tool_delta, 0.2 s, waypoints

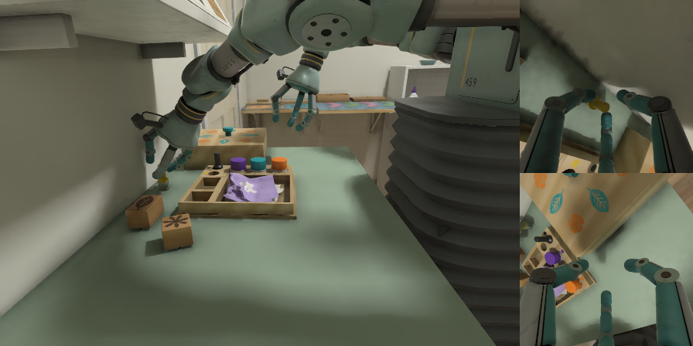R 75 143 784, -37 93 -10, 90 38 22, 60, tips 0 -38 147, 33 19 146, -33 19 146. L -237 203 615, -58 79 21, -74 -62 27, 36, tips 0 26 147, 23 -13 146, -22 -13 147. Base. Camera 261, -1 35 94, 100 3 0

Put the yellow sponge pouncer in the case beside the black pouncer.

R500500500500500500501t500500500i500500500m500500500 L500500500500500500496t500500500i495502501m505502501 B500500500
